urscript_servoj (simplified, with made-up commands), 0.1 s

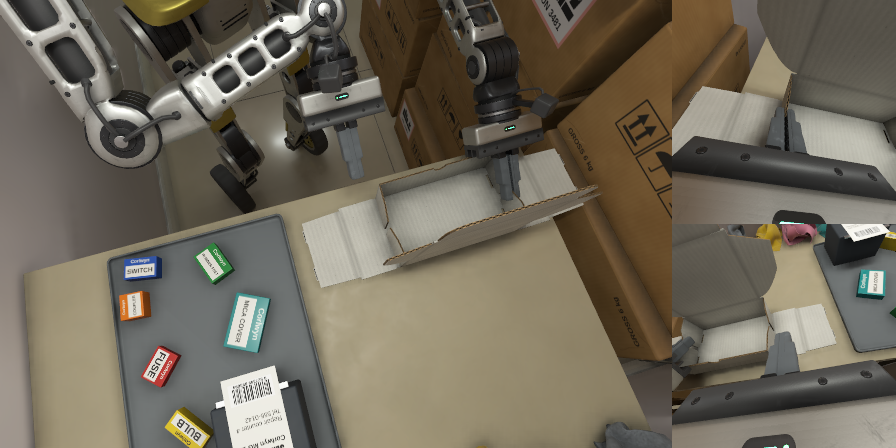R joints 39 14 -73 106 -14 -109 88, 457 -70 118, 73 -34 -59, -43 -91 0, 0. L joints 31 19 -37 69 33 -27 -1, 638 121 43, 78 -37 -50, -42 -91 0, 2. Torso joints 466. Base. Camera 607 -250 642, -20 19 -96, 67 74 1
right: servoj([0.6772, 0.2446, -1.2812, 1.8556, -0.2387, -1.8958, 1.5443])
right: rq_move(255)
left: servoj([0.5367, 0.3261, -0.6377, 1.2071, 0.5755, -0.4686, -0.0188])
left: rq_move(249)
set_torso([0.466])
set_base([0.000, 0.000, 0.0000])

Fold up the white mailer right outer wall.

right: servoj([0.6718, 0.2472, -1.2896, 1.8516, -0.2515, -1.8906, 1.5505])
left: servoj([0.5387, 0.3281, -0.6378, 1.2116, 0.5785, -0.4767, -0.0180])
left: rq_move(255)
set_base([0.000, 0.000, -0.0001])
